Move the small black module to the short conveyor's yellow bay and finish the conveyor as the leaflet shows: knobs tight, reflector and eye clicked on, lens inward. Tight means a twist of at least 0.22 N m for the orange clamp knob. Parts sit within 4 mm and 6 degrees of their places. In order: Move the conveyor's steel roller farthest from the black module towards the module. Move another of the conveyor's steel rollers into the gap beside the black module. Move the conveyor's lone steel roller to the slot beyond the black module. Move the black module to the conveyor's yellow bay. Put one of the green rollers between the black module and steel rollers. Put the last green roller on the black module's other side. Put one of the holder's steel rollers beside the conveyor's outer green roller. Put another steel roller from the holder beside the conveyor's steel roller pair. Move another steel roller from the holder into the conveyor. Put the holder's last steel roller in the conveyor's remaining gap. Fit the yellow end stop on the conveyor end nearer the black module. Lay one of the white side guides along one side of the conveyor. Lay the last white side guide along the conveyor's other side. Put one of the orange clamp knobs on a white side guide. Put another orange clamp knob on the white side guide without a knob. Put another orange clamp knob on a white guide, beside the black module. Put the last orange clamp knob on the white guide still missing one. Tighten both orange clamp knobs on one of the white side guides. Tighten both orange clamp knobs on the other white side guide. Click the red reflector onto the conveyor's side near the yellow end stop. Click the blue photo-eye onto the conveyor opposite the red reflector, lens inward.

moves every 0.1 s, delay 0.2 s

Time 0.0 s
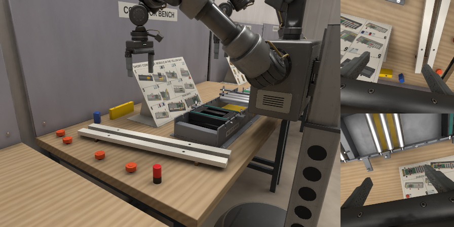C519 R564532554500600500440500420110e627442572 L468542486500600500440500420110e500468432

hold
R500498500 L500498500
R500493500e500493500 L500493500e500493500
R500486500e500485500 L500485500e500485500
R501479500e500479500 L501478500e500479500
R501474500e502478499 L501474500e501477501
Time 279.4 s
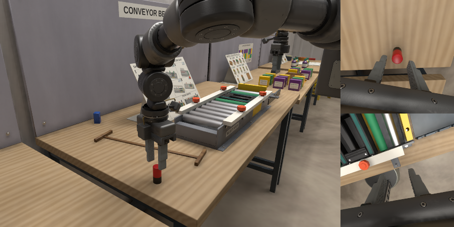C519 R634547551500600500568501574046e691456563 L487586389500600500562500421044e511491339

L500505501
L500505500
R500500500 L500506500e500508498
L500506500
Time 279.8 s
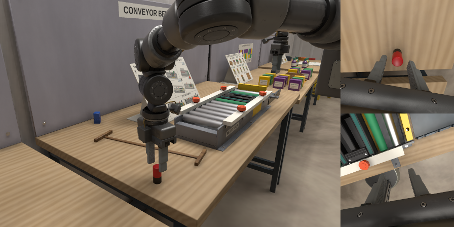C519 R634547551500600500568501574046e691456563 L488589389500600500562500421044e510492340

L500506499
L500505500
L501505500
L500505500
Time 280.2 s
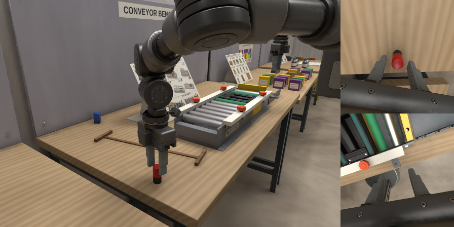C519 R634547551500600500568501574046e691456563 L487591389500600500562500421044e510494340

L500505500
L500505500
L500504500
L500503500
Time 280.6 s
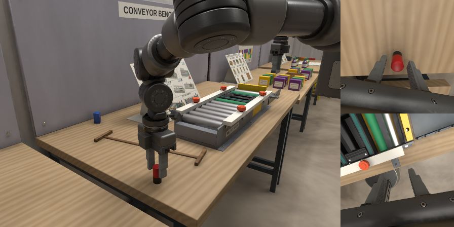C519 R634547551500600500568501574046e691456563 L488593389500600500562500421044e510495341

hold
hold
hold
L500500500500500500460
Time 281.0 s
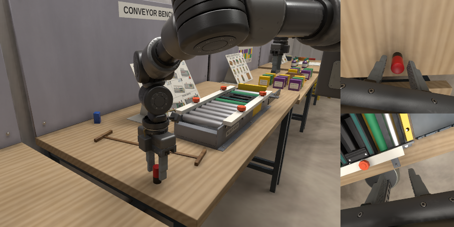C519 R634547551500600500568501574046e691456563 L487594389500600500562500421044e510495341

L500500500500500500460
L500500500500500500460
L500500500500500500465
hold
hold
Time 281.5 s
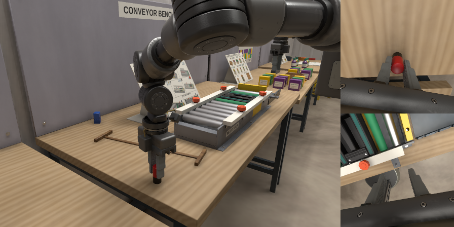C519 R634547551500600500568501574046e691456563 L487595389500600500562500421023e510495341

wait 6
L500491500
L501483502
L507477508500498500500
L515476517500497500500
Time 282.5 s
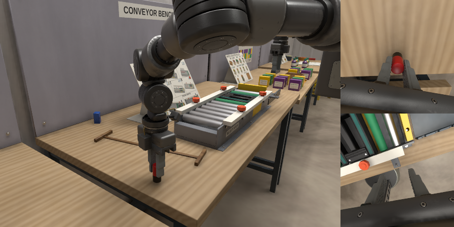C519 R634547551500600500568501574046e691456563 L487592389500600500562500421023e510495341

L526476532500494500500
L535479545500492500500
L541481552500490500500e484484541
L543483553500490499500e484483547
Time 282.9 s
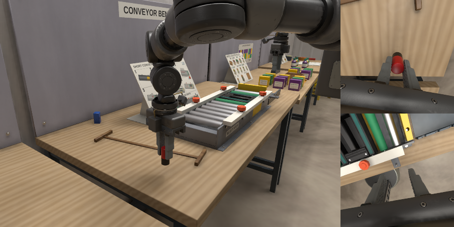C519 R634547550500600500568500574046e691456563 L493584396500600500565500424023e509492342

L544483554500490499500e485483554
L544484552500490499500e489486559
L543482553500490499500e493480564
L543483553500490499500e499473569
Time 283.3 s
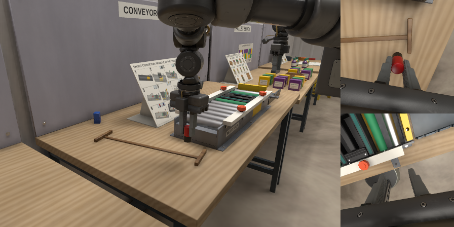C519 R634547551500600499568500573046e691456563 L513576419500600500576500436023e503486361

L544483553500490500500e505472572
L544483553500490500500
L542484550501491500500
L538485546501491499500
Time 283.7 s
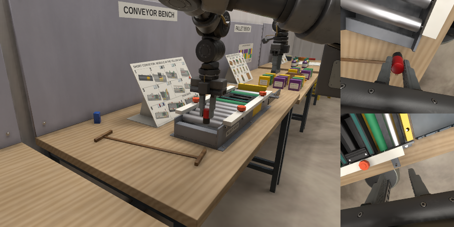C519 R634547551500600500568500574046e691456563 L531569441500600500585500447023e503476389

L529489535501493499500
L519492524500495499500
L511495514
L505497507500499500500
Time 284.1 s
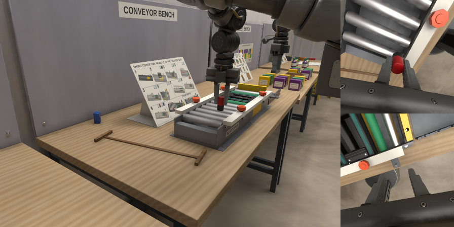C519 R634547551500600500568501574046e691456563 L545563457500600500590500457022e509471412

hold
L500500500
hold
hold
L500500500 B501500497
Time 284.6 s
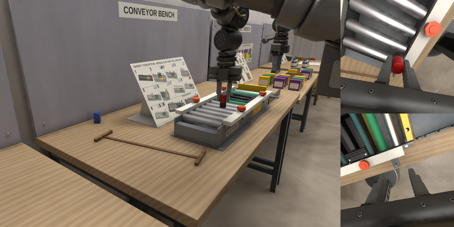C519 R634547551500600500568501574046e691456563 L547563460500600500591500458022e511470417

B503500488
B506500474
B509500460
R502501502500500500500 L501500502 B511499449
B514499439
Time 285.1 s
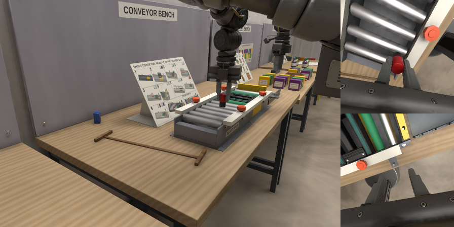C519 R638547552500600500570500571046e695456562 L548563464500600500589500455022e510470423

L501499501 B516499431
L501499501 B517499426
B517499424
B518499424
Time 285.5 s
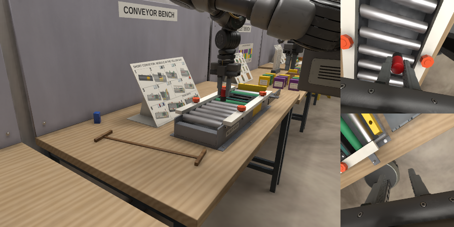C519 R658547557500600500582500558046e716456557 L554562486500600500580500440022e509470452

R501500499 B517499426
B516499431
B514499439
B512499449
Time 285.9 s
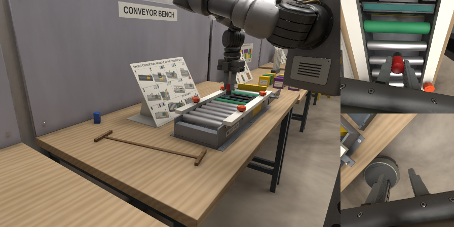C519 R684547558500600500592500538046e740456545 L567562512500600500565499424022e516470488

R499499500 L499500499 B509499461
Le500497499 B506500473
B503500486
R498499499 L498500498
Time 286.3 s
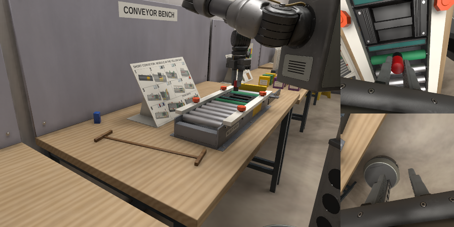C519 R702547555499600500597501523046e755456533 L579562529500600499552500415022e525470513

hold
L499500499
hold
hold
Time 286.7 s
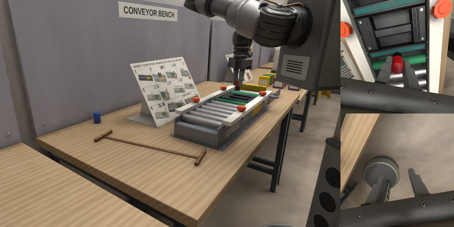C519 R704547554500600500598500521046e757456531 L581563530500600500550500413022e527469516

hold
hold
L504495501
L511491503500499500500
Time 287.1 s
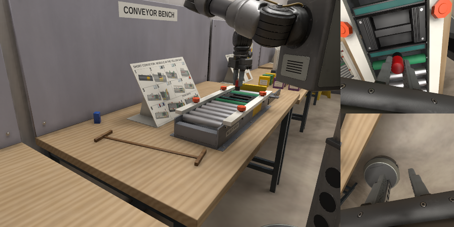C519 R704547554500600500598500521046e757456531 L581563531500600500550500413022e527469516

L528490507500498500500
L544494511500496500500
L556499514500496500500
L561503515500495500500
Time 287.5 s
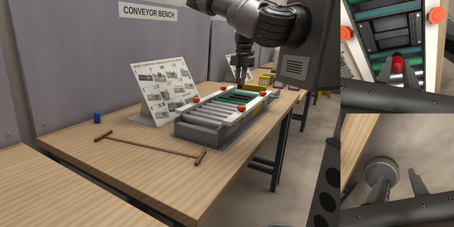C519 R704547554500600500598500521046e757456531 L586560532500600500551500414022e531467518

L563504516500495500500e560502520
L561504516501495500500
L557505514501495499500
L551506512501496499500
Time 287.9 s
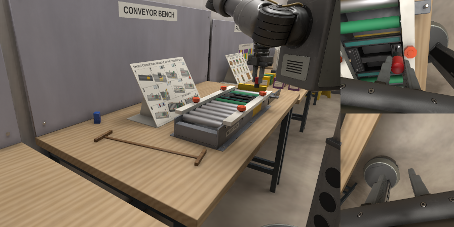C519 R704547554500600500598500521046e757456531 L610560538500600499557499418022e554468527

L537508510501497499500
L524508507
L511507503500499500500
L504505501
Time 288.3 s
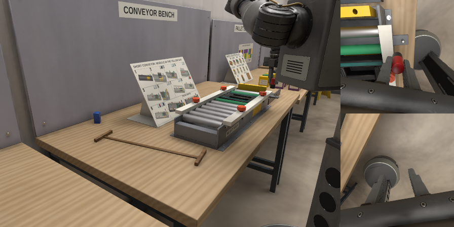C519 R704547554500600500598500521046e757456531 L631563542500600500562500421022e575471531

hold
hold
hold
Re500497503 L504504503
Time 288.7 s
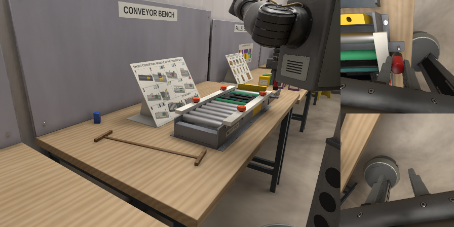C519 R704547554500600500598500521046e757456531 L634565543500600499562500422022e578473531

L508508506
L507512506
L504514503501500500500
L501510501
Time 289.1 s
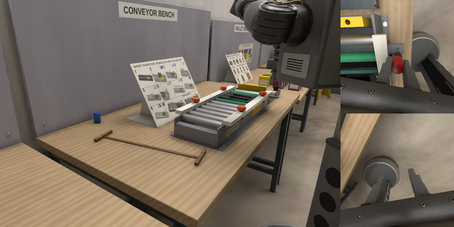C519 R704546554500600500598500521046e757455532 L635566544500600499562499422022e580474532

L500506500
L500503500
hold
L500500500
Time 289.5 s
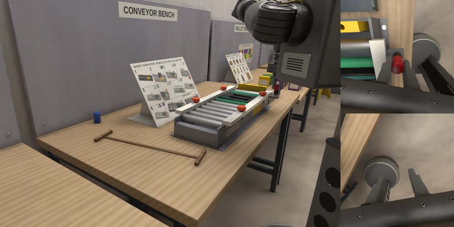C519 R704547554500600500598500521046e757455532 L636571545500600500562500422022e582477532

hold
hold
L499504500
L500508500
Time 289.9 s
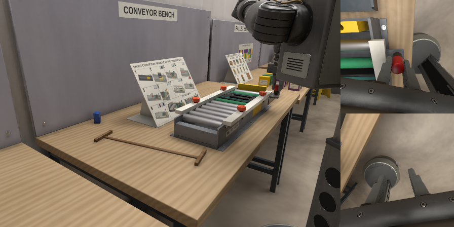C519 R704547554500600500598500521046e757455532 L637571545500600500562500422022e582477532

L500510500
L500509500
L499507500
L499509500
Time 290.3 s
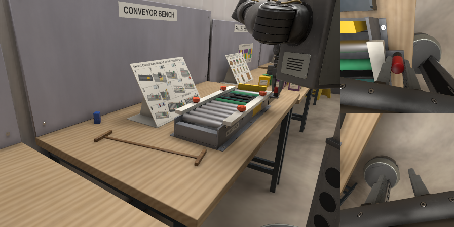C519 R704547554500600500598500521046e757455532 L637574545500600500562500422022e582479533

hold
hold
L500505500
L500501500
L500499500
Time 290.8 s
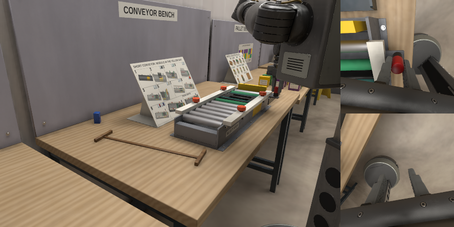C519 R704547553500600500598500521046e757455532 L637574545500600500562500422022e582480533

L500498500
hold
hold
L500500499
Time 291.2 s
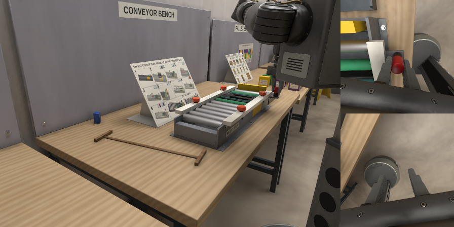C519 R704547554500600500598500521046e757455532 L637574545500600500562500422022e582479533

hold
hold
hold
L500500499500500500514
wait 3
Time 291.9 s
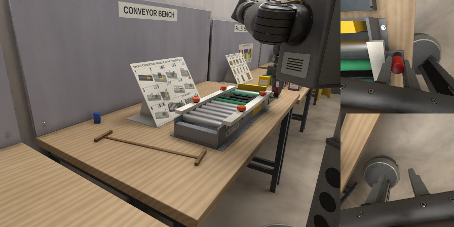C519 R704547554500600500598500521046e757455532 L637574545500600500562500422028e582479533

hold
hold
L500490501
L499481501
L499474500500499500500
